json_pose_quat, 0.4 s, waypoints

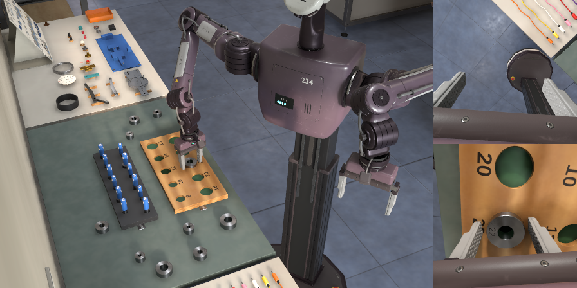R 142 -392 13, 0 0 -100, 91 -41 0, 65. L 428 321 400, 0 0 -100, 0 -100 0, 110. Base. Camera 1445 519 1350, -67 -41 -62, -51 86 -1
{"right": {"position": [0.142, -0.392, 0.013], "rotation": [0.001, 0.840, 0.543, 0.000], "gripper": 0.065}, "left": {"position": [0.428, 0.321, 0.400], "rotation": [0.001, -1.000, 0.000, 0.001], "gripper": 0.110}, "base": [0.000, 0.000, 0.000]}

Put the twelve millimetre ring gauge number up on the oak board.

{"right": {"position": [0.143, -0.393, 0.023]}, "left": {"position": [0.428, 0.321, 0.401]}}
